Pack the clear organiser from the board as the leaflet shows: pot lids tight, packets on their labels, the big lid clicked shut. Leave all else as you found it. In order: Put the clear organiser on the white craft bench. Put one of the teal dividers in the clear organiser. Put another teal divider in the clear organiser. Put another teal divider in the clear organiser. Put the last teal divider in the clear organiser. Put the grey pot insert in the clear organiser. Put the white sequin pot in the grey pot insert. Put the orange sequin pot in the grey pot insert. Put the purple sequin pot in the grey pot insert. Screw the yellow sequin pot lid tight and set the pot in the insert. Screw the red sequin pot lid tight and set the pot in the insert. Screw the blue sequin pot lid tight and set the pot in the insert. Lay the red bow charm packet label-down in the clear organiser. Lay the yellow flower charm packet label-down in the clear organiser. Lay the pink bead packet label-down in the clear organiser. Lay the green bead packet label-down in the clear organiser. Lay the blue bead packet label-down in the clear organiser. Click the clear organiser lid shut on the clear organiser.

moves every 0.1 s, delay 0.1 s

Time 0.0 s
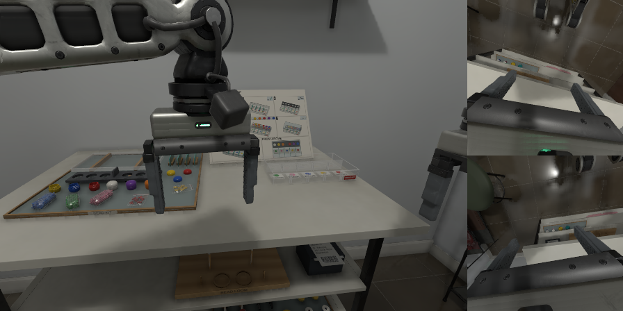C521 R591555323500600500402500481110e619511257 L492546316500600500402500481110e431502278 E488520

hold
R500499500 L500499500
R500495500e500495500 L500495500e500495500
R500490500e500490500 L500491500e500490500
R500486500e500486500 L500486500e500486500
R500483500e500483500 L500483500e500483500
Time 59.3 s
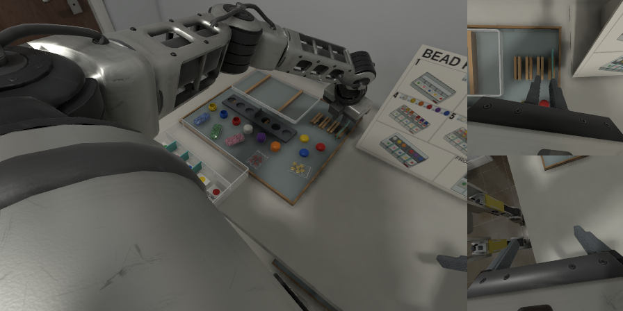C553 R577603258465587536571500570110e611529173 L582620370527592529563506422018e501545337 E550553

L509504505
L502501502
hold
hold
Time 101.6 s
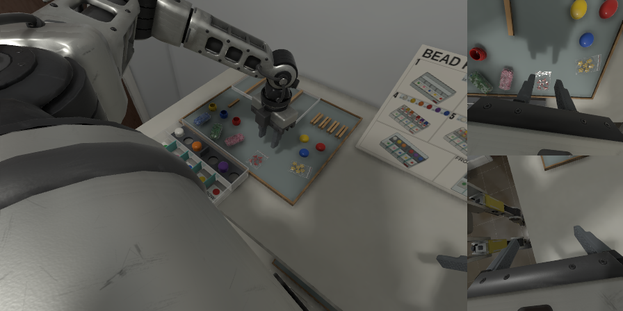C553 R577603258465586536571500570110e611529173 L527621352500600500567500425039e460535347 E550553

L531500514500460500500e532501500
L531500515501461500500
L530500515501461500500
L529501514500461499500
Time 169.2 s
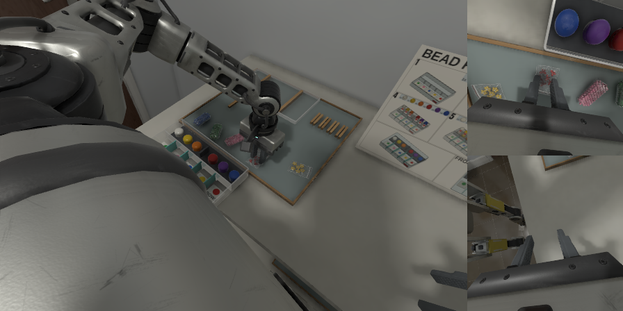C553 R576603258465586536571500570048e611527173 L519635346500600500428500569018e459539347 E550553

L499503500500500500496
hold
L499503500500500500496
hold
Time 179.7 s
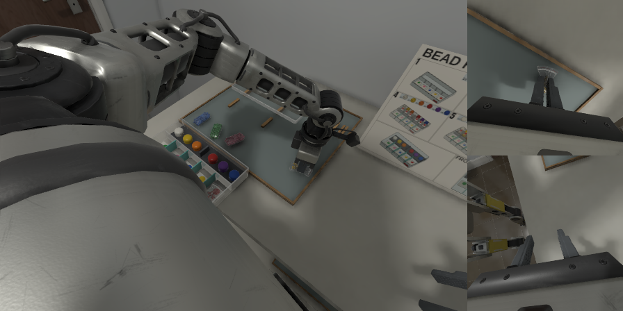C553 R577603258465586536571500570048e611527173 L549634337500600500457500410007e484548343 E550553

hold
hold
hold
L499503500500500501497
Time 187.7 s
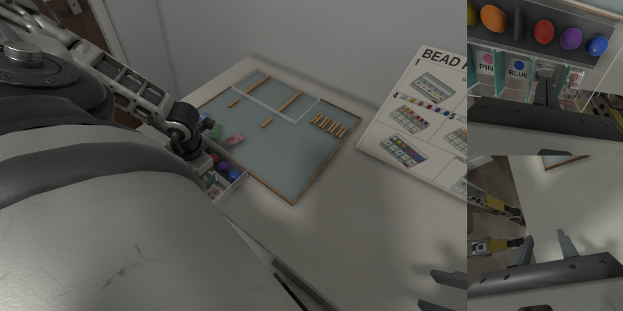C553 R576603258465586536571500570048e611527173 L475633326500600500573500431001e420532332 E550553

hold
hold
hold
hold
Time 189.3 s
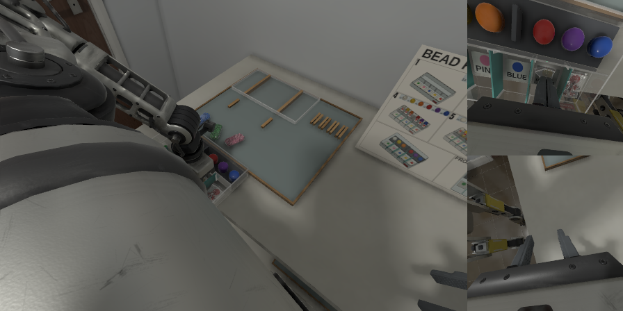C553 R576603258465586536571500570048e611527173 L476635326500600500573500431001e421533332 E550553

hold
hold
hold
L500496500
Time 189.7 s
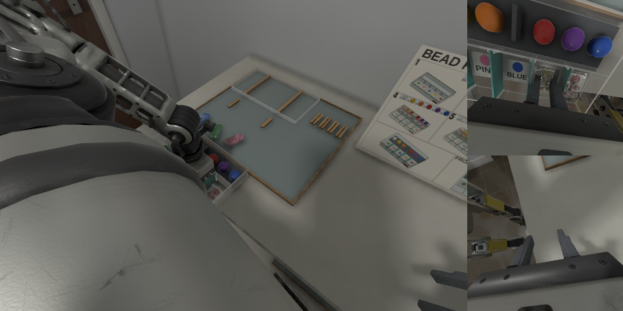C553 R576603258465586536571500570048e611527173 L476635326500600500573500431018e421533332 E550553

L500487500
L500479500
L500476500
L504477506500501500500e490496492
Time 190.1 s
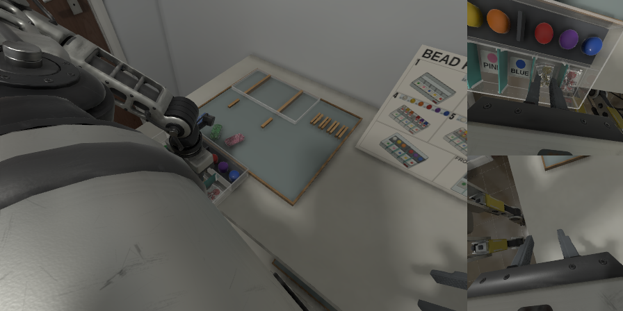C553 R576603258465586536571500570048e611527173 L476628326500600500573500431018e419531330 E550553

L512481518500505500500e499501499
L518488529500508500500e509505508
L523494536500509500500
L525498539500510500500
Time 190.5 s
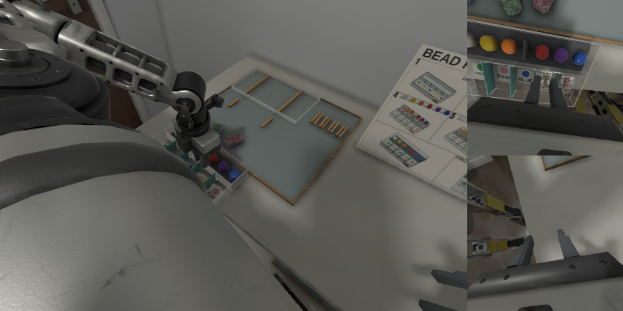C553 R577603258465586536571500570048e611527173 L481621335500600500567500426018e418530329 E550553

L526499540500510500500
L526501540500510500500
L525502538500510500500e529505518
L521504533500509500500
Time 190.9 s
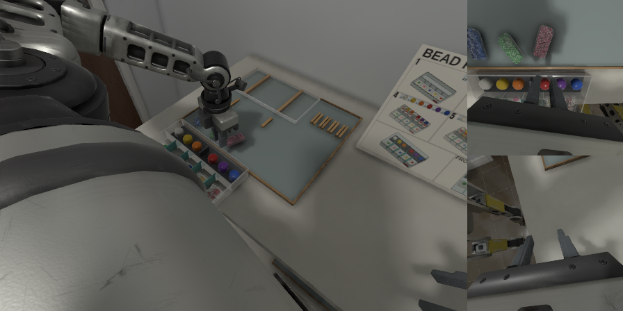C553 R576603258465587536571500570048e611527173 L493621352500600499555499417018e428534337 E550553

L515507524501506500500
L508508513501503500500
L504504506
hold
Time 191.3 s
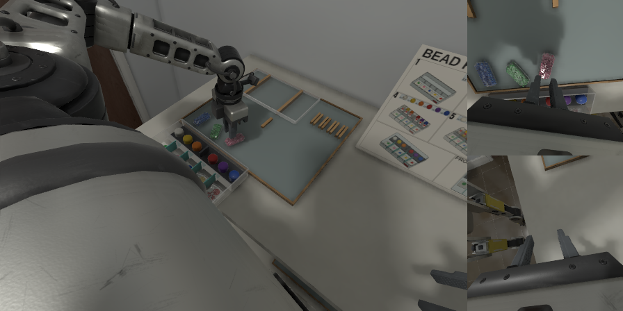C553 R576603258465587536571500570048e611527173 L498624361500600500548500412018e437535341 E550553

L499500500500500500500
hold
hold
L506506504500500500524
L511512507
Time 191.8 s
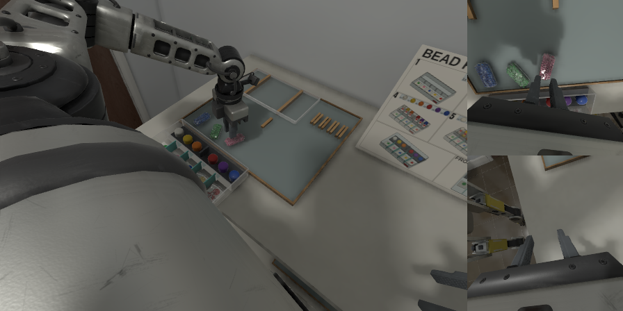C553 R576603258465586536571500570048e611527173 L498624361500600500548500412018e437536341 E550553

L509517505
L503519502
L500517500
L500512500
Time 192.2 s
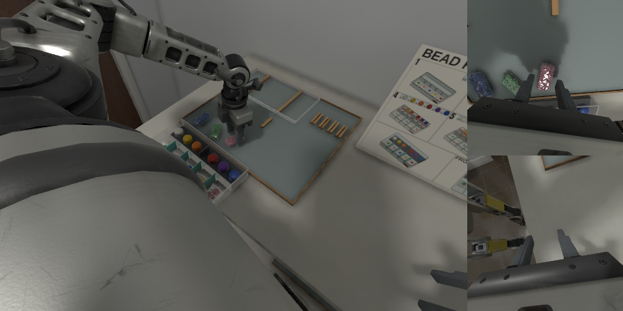C553 R576603258465586536571500570048e611527173 L501630363500600499548500412042e443538343 E550553

L500506500
hold
L500500500
hold
L500500500500500500497
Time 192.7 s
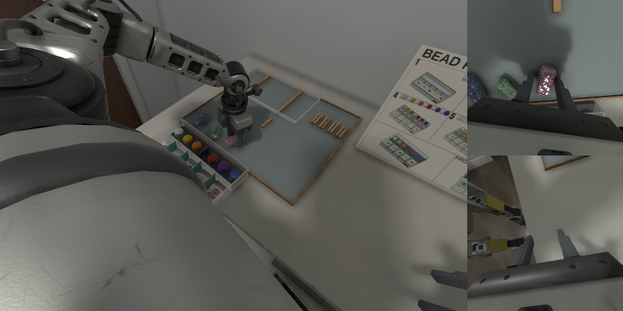C553 R576603258465586536571500570048e611527173 L502634363500600500548500412042e444540343 E550553

hold
L500500500500500500497
hold
L500500500500500500497
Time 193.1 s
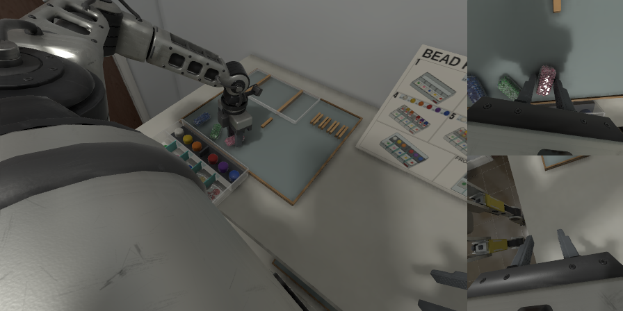C553 R576603258465586536571500570048e611527173 L501634363500600500548500412036e444540343 E550553

hold
L500500500500500500497
hold
L500500500500500500497
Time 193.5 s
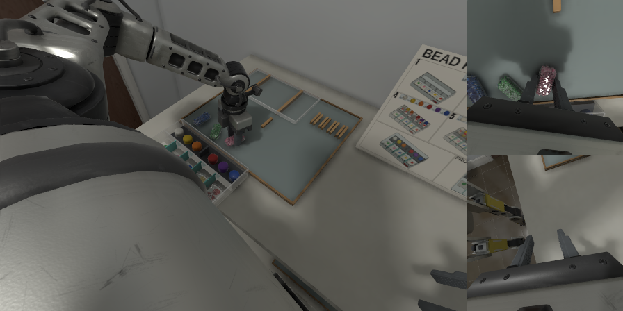C553 R576603258465586536571500570048e611527173 L501634363500600500548500412030e444540343 E550553

hold
L500500500500500500497
hold
L500500500500500500497
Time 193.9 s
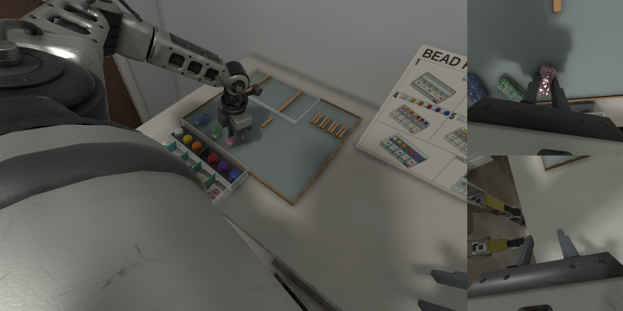C553 R576603258465586536571500570048e611527173 L501634363500600500548500412025e444540343 E550553

hold
L500500500500500500497
hold
L500500500500500500497
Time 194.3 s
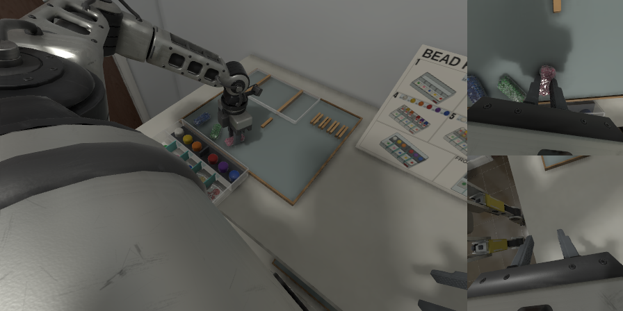C553 R576603258465586536571500570048e611527173 L501634363500600500548500412019e444540343 E550553

hold
L500500500500500500497
hold
L500500500500500500497
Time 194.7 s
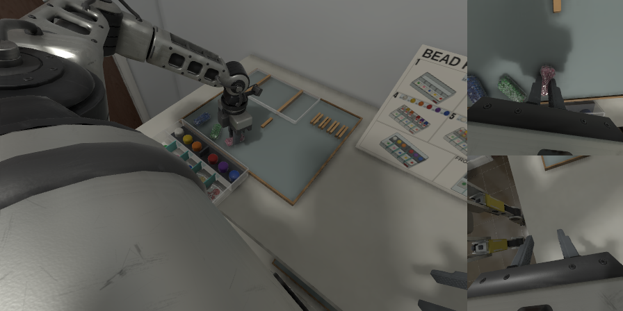C553 R576603258465586536571500570048e611527173 L501634363500600500548500412014e444540343 E550553

hold
L500500500500500500497
hold
L500500500500500500497
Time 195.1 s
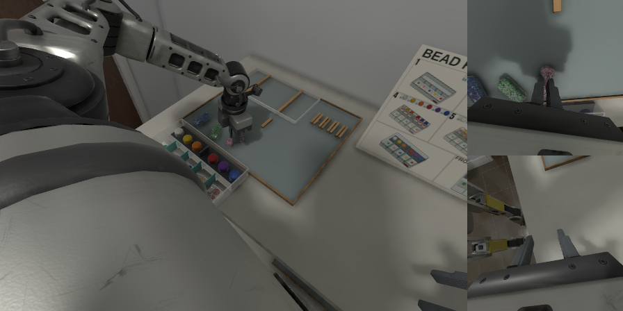C553 R576603258465586536571500570048e611527173 L501634363500600500548500412007e444540343 E550553

hold
hold
hold
hold
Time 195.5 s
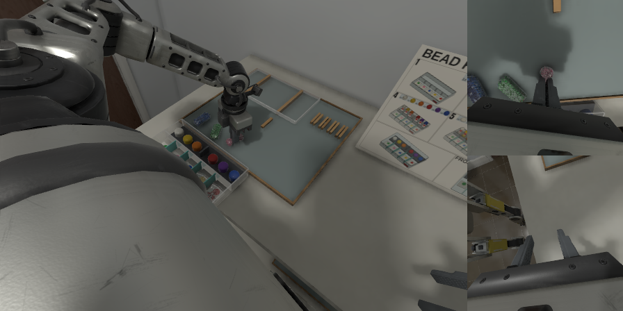C553 R576603258465586536571500570048e611527173 L501634363500600500548500412002e444540343 E550553

hold
L500499500
L500491500
L499481500
L494475498500499500500
L485474494500497500500
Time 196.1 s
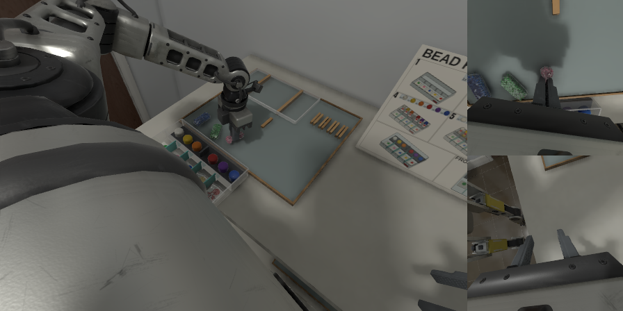C553 R576603258465586536571500570048e611527173 L501630363500600500548500412002e442538343 E550553

L473479489500495500500
L462486485500493500500
L456492483500491500500
L453496482500491500500
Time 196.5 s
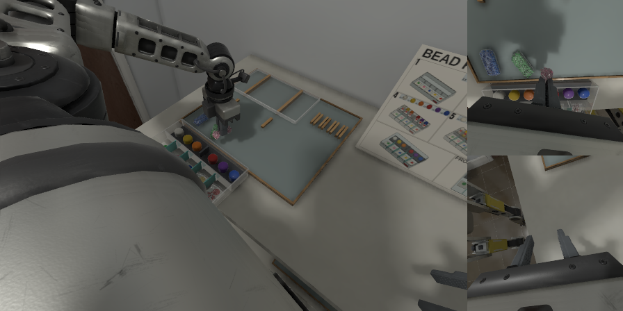C553 R576603258465586536571500570048e611527173 L493621360500600500553500415002e429534337 E550553

L453499481499491500500
L454500482499491500500
L455502483500491501500e471490470
L458504484500492501500
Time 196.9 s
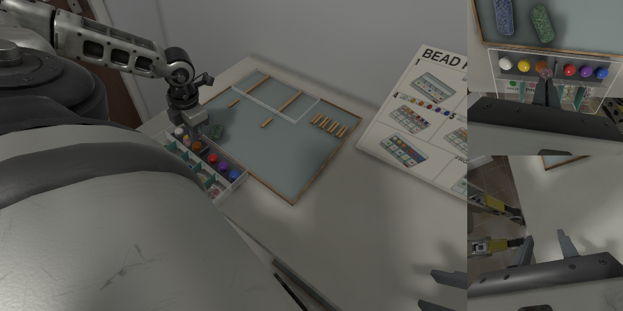C553 R576603258465586536571500570048e611527173 L470619351501600500565500424002e414528325 E550553

L468506487500494500500
L478507491499495500500
L489505496
hold
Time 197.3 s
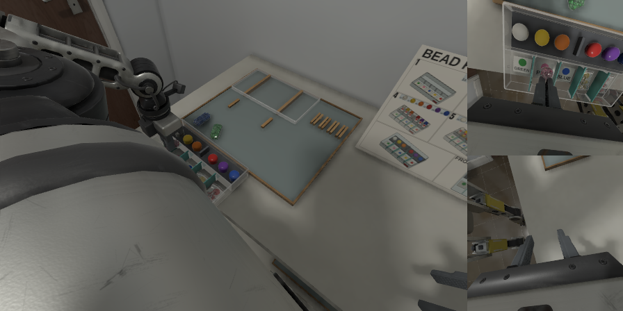C553 R577603258465586536571500570048e611527173 L456622345500600500573500431002e406524316 E550553

hold
hold
hold
hold
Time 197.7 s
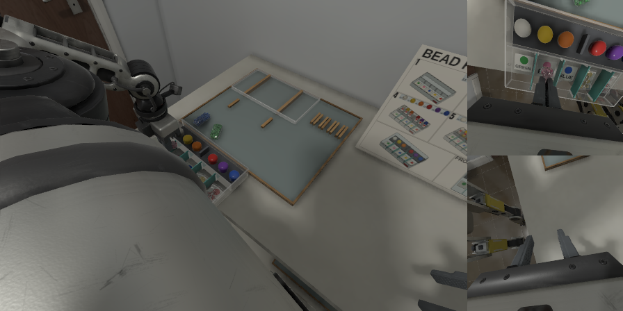C553 R576603258465586536571500570048e611527173 L455622345500600500573500432002e406524315 E550553

hold
hold
hold
hold
hold
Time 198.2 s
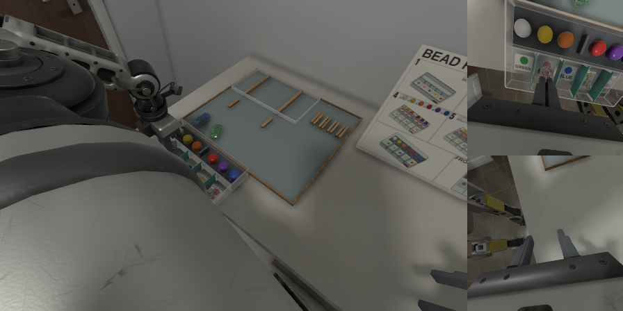C553 R576603258465586536571500570048e611527173 L455622345500600500573500432002e406524316 E550553

L501508499
L501517499
L501521500
L500521500
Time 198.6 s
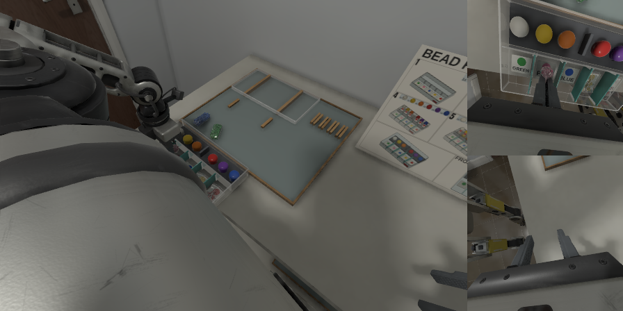C553 R576603258465586536571500570048e611527173 L455627345500600500573500432002e407525318 E550553

L500516500
L500510500
L499505500
hold
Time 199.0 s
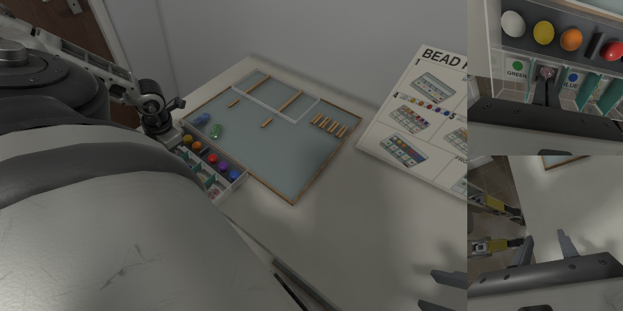C553 R576603258465586536571500570048e611527173 L455633345500600500573500432002e410527322 E550553

L500500500
hold
hold
hold
